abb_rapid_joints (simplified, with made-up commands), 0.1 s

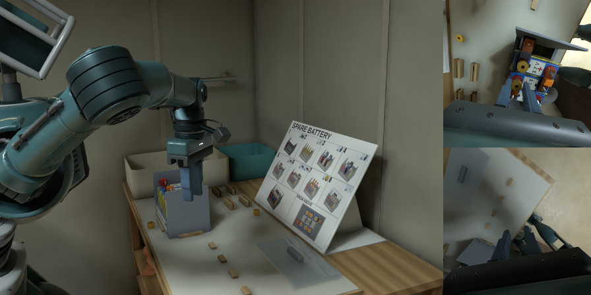R joints 138 50 -125 120 -61 80 104, 366 -209 1000, -2 1 -100, -71 -70 1, 28. L joints 124 27 -127 103 117 -66 152, 445 122 929, 0 0 -100, -100 -3 0, 23. Torso joints 324. Base. Camera 158 -999 1289, 32 92 -23, 94 -34 -5
T_ROB_R: MoveAbsJ [138.3,49.8,-125.0,120.4,-61.2,80.5,103.9], v10, fine, tool0;
T_ROB_R: g_MoveTo 28.2;
T_ROB_L: MoveAbsJ [124.3,26.9,-127.0,103.1,117.2,-66.5,152.2], v10, fine, tool0;
T_ROB_L: g_MoveTo 23.1;
Set_torso [323.9];
Set_base [0.0,0.0,0.0];

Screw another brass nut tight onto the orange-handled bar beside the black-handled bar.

T_ROB_L: MoveAbsJ [124.3,26.9,-127.0,103.1,117.2,-66.5,152.1], v10, fine, tool0;
T_ROB_L: g_MoveTo 0.3;
Set_base [-0.2,0.1,0.0];
